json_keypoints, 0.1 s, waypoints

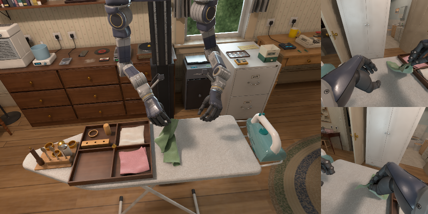R 475 -20 1020, 15 53 -84, 99 0 17, 0, tips 15 35 125, 21 48 125, 3 49 127, -13 47 121, -28 49 109. L 442 147 1012, 18 -61 -77, -98 -9 -15, 30, tips 14 -25 124, 21 -69 126, 4 -69 125, -13 -69 122, -27 -72 109. Base. Camera 1123 -77 1649, -77 3 -64, 8 100 -5
{"right": {"points": [457.3, -83.2, 1120.8, 464.9, -19.9, 1018.6, 484.6, -20.0, 1022.1], "thumb": [14.6, 34.9, 125.5], "index": [21.2, 47.6, 124.7], "middle": [3.2, 49.2, 126.7], "ring": [-12.8, 47.4, 121.5], "little": [-27.9, 49.1, 109.3]}, "left": {"points": [421.1, 220.9, 1104.0, 417.7, 145.0, 1007.9, 466.8, 149.5, 1015.5], "thumb": [14.4, -24.6, 124.4], "index": [20.9, -69.5, 125.7], "middle": [3.5, -69.4, 125.4], "ring": [-13.0, -69.5, 121.7], "little": [-27.3, -71.7, 109.2]}, "base": [0.0, 0.0, 0.000]}

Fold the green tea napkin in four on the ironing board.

{"right": {"points": [457.1, -81.9, 1121.6, 465.0, -20.1, 1018.6, 484.7, -20.1, 1022.0], "thumb": [16.3, 49.0, 121.3], "index": [20.6, 43.4, 123.1], "middle": [4.0, 44.2, 124.1], "ring": [-12.8, 47.7, 121.7], "little": [-27.6, 49.8, 109.3]}, "left": {"points": [415.6, 219.8, 1101.8, 414.0, 137.0, 1011.3, 463.1, 143.7, 1018.2], "thumb": [14.7, -25.1, 124.4], "index": [20.8, -68.6, 125.6], "middle": [3.6, -68.5, 125.3], "ring": [-12.9, -68.6, 121.6], "little": [-27.2, -71.1, 109.2]}}
